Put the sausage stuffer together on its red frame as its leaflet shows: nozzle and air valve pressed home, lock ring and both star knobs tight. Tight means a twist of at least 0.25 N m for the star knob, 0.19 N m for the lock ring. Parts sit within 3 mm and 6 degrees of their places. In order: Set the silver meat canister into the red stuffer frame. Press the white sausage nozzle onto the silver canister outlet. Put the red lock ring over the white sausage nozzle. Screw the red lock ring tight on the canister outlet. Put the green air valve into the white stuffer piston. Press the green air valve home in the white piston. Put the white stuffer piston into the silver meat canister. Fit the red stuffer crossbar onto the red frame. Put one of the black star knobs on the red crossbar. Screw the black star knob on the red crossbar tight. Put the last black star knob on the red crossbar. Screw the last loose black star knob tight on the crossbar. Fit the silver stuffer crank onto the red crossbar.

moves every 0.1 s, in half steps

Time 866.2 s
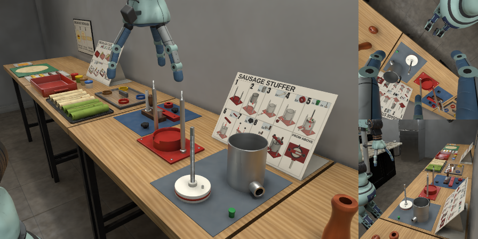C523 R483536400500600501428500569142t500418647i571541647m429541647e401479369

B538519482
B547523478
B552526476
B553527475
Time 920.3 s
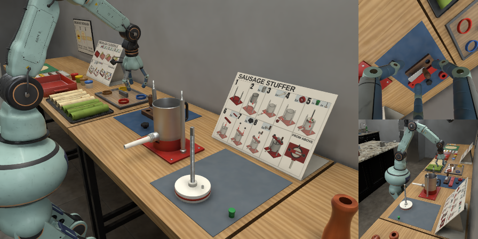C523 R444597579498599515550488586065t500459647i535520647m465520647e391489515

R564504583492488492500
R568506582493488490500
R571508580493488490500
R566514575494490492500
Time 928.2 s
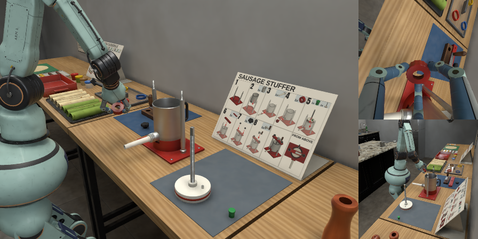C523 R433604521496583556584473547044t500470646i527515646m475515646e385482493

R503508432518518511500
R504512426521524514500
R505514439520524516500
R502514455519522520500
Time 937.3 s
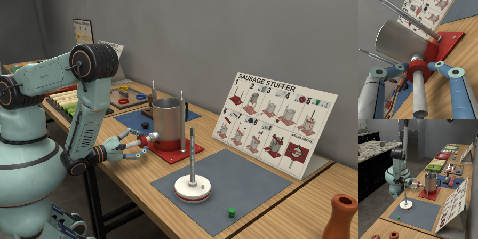C523 R458627489578506562495600496044t500470646i527515646m475515646e439542446

R509498507
R509498507
R509500507
R510502507
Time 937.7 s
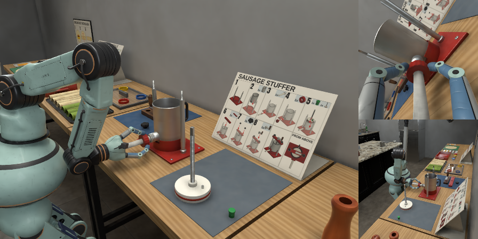C523 R460627491578506562495600496044t500470646i527515646m475515646e440541449

R509500505
R507500504
R505500504
R503500503
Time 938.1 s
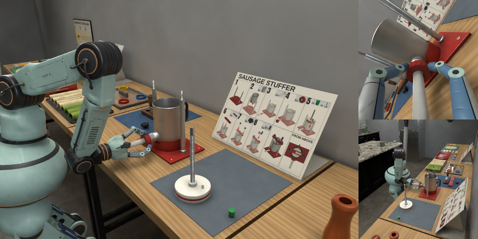C523 R462627492578506562495600496044t500470646i527515646m475515646e441541451

R503500503
R504500501
R504500501
R503500503
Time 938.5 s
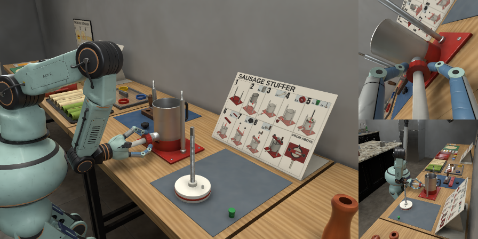C523 R462627492578506562495600496044t500470646i527515646m475515646e441541452

R503500503
R503500503
R505500504
R507500504
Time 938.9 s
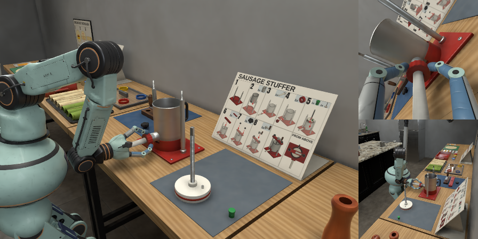C523 R463627493578506562495600496044t500470646i527515646m475515646e441541453

R500500500
hold
hold
hold
hold
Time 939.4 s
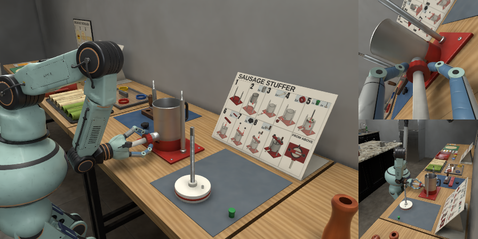C523 R463627492578506562495600496045t500469646i527516646m474515646e441541452

hold
Rt500510496i487492495m512493495
Rt500501500i499500500m501500500
Rt500498500i502501500m498501500
Rt500497500i503501500m498502500
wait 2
R498500499
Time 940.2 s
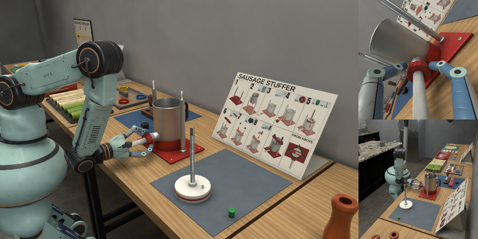C523 R463627492578506562495600496051t500466646i530517646m472517646e441541452

R495500496501500498500
R488502490503502497500
R481502486504502495500
R479502486504502495500m499500500
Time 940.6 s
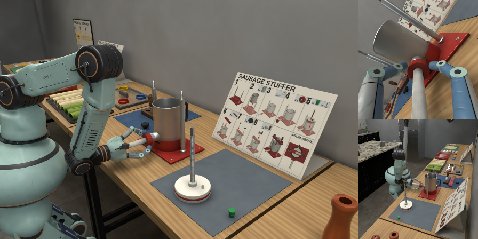C523 R461627491579504561497600498052t500466646i530517646m472517646e441544449

R484502489504502495500t500499500m498501500
R491502493
Ri501501500
hold
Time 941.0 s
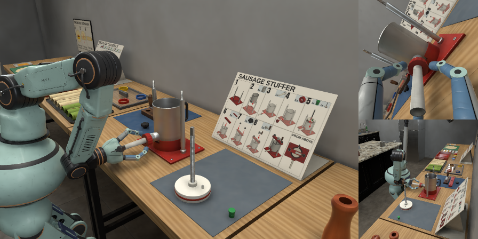C523 R458627489580500560500600499054t500465646i530517646m470518646e440547445

R500500500t500505501i496498501m504497501
Rt500511501i490495501m509494501
Rt500511500i490494500m510494500
Rt500503499i497498499m503498499
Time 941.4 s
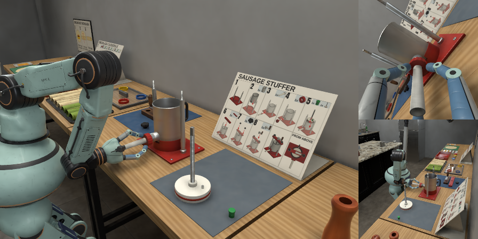C523 R458627489580500560500600499035t500475647i522513647m478513647e440547445

Rt500510496i488493495m512493495
Rt500504499i496497499m504498499
Rt500511497i486492495m513493495
Rt500515494i482490490m518490490
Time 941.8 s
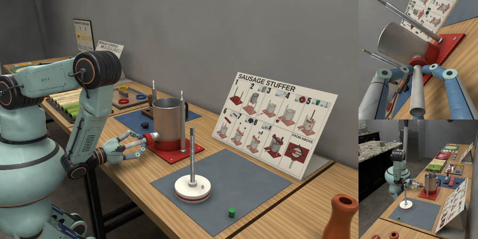C523 R458627489580500560500600499017t500482644i514508644m486508643e440547445

Rt500500501i499500501m501500501
Rt500501500i498499500m502499500
Ri499499500m501499500
Rm502498500
Rt500501500i499500500m500499500
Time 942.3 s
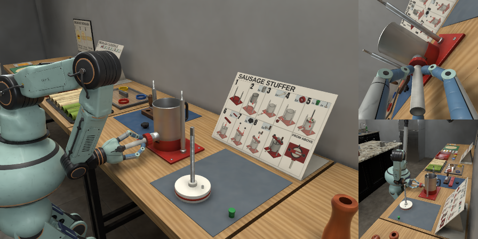C523 R458627489580500560500600499017t500482645i514508644m486508644e440547445

Rt500500501i501501501m499500501
Rt500499501i502501501
Ri502501501m498501501
R504500501
R504500501
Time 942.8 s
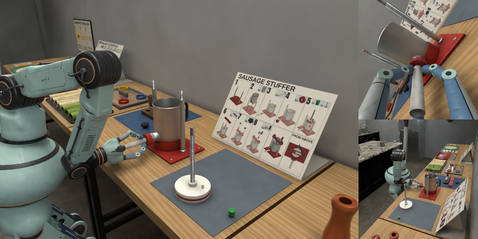C523 R458627489580500560500600499021t500481646i516509645m484509645e440547446

R503500503t500498500i502501501m498501501
R503500503i503502501m497502501
R503500503t500498501
R503500503
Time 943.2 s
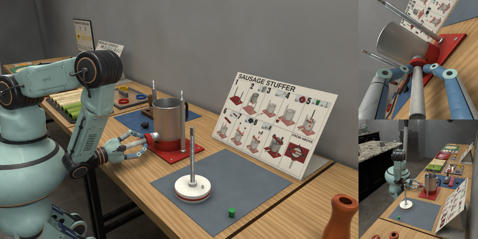C523 R459627490580500560500600499026t500479646i518510646m482510646e441546447

hold
hold
hold
R502498501
R503498503
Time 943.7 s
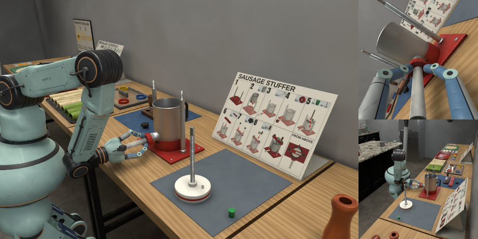C523 R460627490580500560500600499027t500479647i518511646m482511646e441546447

R503498503
R503500503
R503500503
R503500503
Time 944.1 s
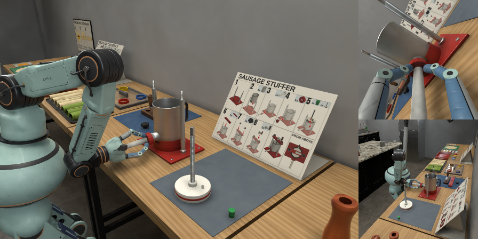C523 R460627491580500560500600500027t500479647i518511646m482511646e441546448

R505500504
R505500504
hold
R502500501
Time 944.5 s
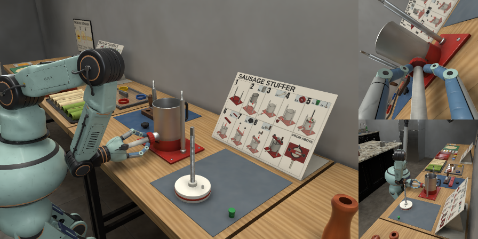C523 R461627491580500560500600499027t500479647i518511646m482511646e442546450

R504500501
R503500503
R500500500
Rt500499500
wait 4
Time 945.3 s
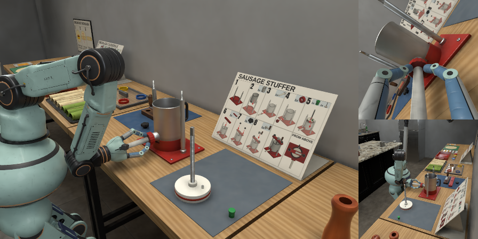C523 R461627491580500560500600499027t500478647i518511646m482511646e442546450

R499500498
R495500496495500496500
R495502496466500474500
R498502499433500450500
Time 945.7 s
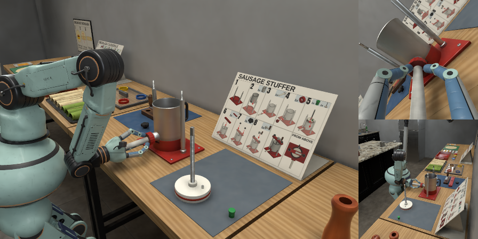C523 R460627491580500560514597482027t500478647i518511646m482511646e442546449

R499500502417500439500
R499498502416500439500
R500500500416500439500
R501500498416500439500
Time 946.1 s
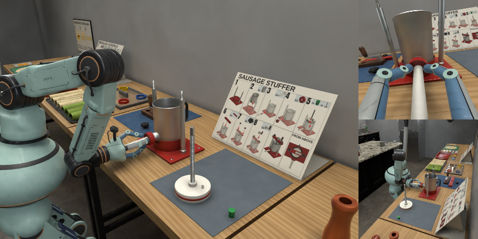C523 R460627491580500560551553432027t500478647i518511646m482511646e442546449

R501500498416500439500
R500500500416498439500
R499500502416498439500
R499500502416500439500
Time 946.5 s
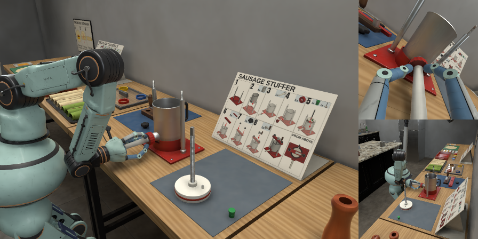C523 R460627491580500560559478422027t500478647i518511646m482511646e442546449

R500500500416500439500
R500500500416500439500
R502498499417500439500
R502498499436500453500
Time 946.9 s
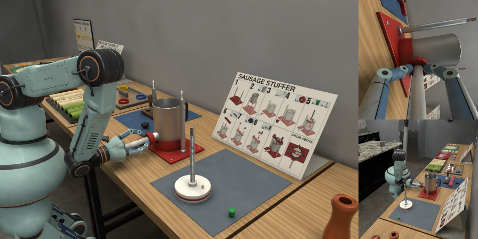C523 R461627491580500560533417456027t500478647i518511646m482511646e442546449

R502500499469500477500
hold
hold
hold
R501498502
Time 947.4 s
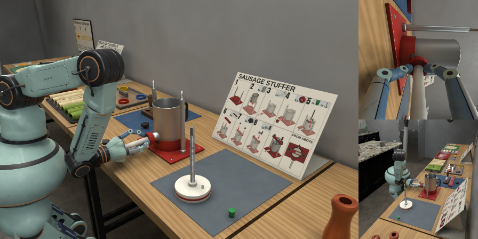C523 R461627491580500560528412462027t500478647i518511646m482511646e442546449

R507500506
R509500507
R507500504
R506500502515500513500
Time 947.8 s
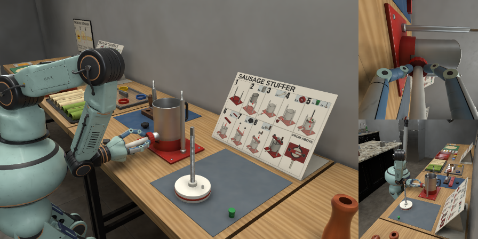C523 R461627491580500560530413461027t500478646i519511646m482511646e442546450

R506500502543500533500
R503500503564500547500
R503500503573500552500i500501501
R504500501573500552500
